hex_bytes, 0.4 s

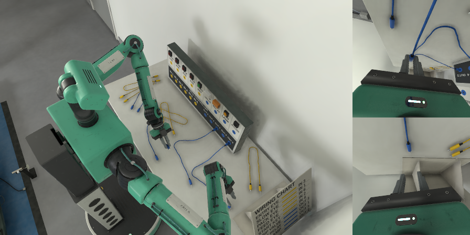R 276 1210 341, 48 77 -42, 65 1 76, 33. L -46 1219 650, 37 77 -53, 82 0 58, 12. Base. Camera 2127, 0 82 57, 100 0 0

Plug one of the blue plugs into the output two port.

800800800800800800B2162D92D6B761B7FA5A6FFE800800800
